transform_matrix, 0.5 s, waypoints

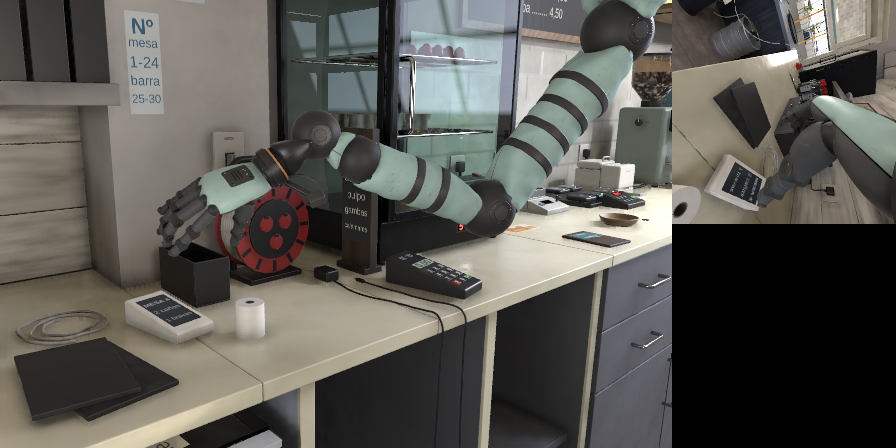R 639 -302 175, 19 -55 -81, 98 15 12, 96, tips 15 -12 123, 26 105 124, 5 106 125, -16 106 122, -40 102 103. Base. Camera 1037 479 386, -63 -75 -21, -76 65 1
matrix: -0.050 0.981 0.186 0.639 0.819 0.147 -0.554 -0.302 -0.571 0.125 -0.811 0.175; gripper: 0.096; thumb: 0.015 -0.012 0.123; index: 0.026 0.105 0.124; middle: 0.005 0.106 0.125; ring: -0.016 0.106 0.122; little: -0.040 0.102 0.103
base: 0.000 0.000 0.000

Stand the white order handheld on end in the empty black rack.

matrix: -0.148 0.980 0.136 0.650 0.730 0.201 -0.654 -0.382 -0.668 0.003 -0.745 0.091
